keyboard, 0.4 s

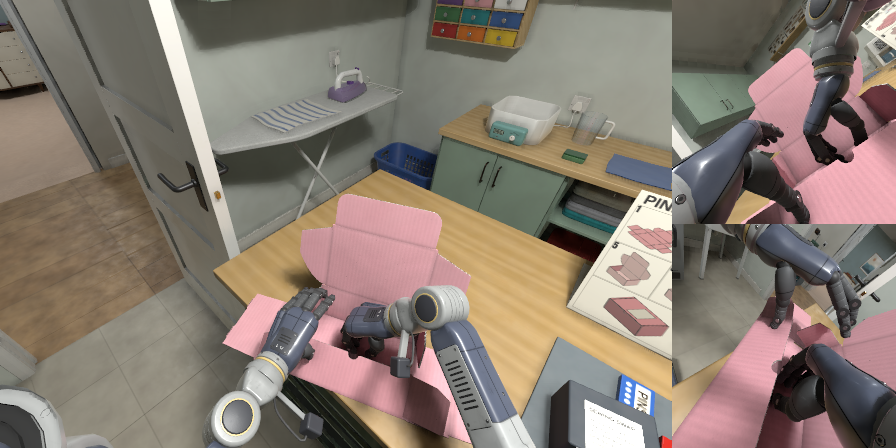R 53 623 334, 0 100 1, -90 -1 44, 15, tips 14 32 124, 21 62 125, 4 62 125, -13 63 122, -28 64 109. L -34 561 352, 30 73 62, -31 69 -65, 96, tips 15 15 121, 22 -106 124, 4 -106 125, -13 -107 122, -28 -104 102. Base. Head 14 40. Camera 1491, 0 64 77, 100 0 0

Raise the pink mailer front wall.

R> z6 thumb 1 0 0 index 1 0 0 L> a1 r3 s2
